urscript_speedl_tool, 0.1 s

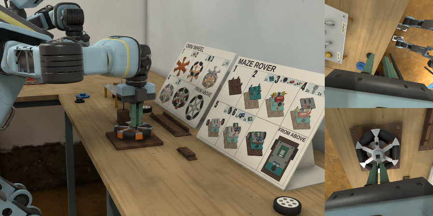R -76 360 1178, 0 100 0, 88 0 47, 7. L -351 268 1612, 0 100 0, -87 0 -49, 26. Base. Camera 430, 0 26 97, 100 -2 0

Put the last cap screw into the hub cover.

speedl(in_tool([-0.001, 0.000, 0.022, 0.00, 0.00, 0.00]), a=5) # right
rq_move(254) # right
speedl(in_tool([0.000, 0.000, 0.000, 0.00, 0.00, 0.00]), a=5) # left
rq_move(194) # left
set_base([0.000, 0.000, 0.00])
